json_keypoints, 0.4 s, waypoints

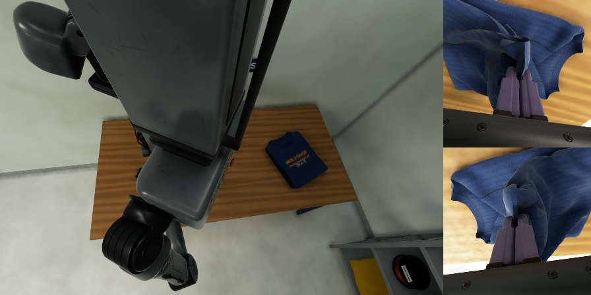R 313 -113 177, -12 17 -98, -81 -59 0, 6. L 211 23 177, 12 -17 -98, 81 59 0, 5. Base. Camera -112 203 1271, 10 -44 -89, -93 -37 8
{"right": {"points": [328.1, -134.1, 294.6, 323.8, -106.0, 177.3, 303.2, -121.0, 177.3]}, "left": {"points": [196.8, 43.7, 294.1, 221.7, 30.9, 176.7, 201.3, 16.0, 176.7]}, "base": [0.0, 0.0, 0.000]}

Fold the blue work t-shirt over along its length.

{"right": {"points": [323.7, -135.6, 294.6, 318.1, -108.3, 177.3, 299.8, -121.7, 177.2]}, "left": {"points": [192.1, 41.7, 293.7, 215.8, 28.0, 176.4, 197.6, 14.7, 176.4]}, "base": [4.1, 2.3, 0.000]}
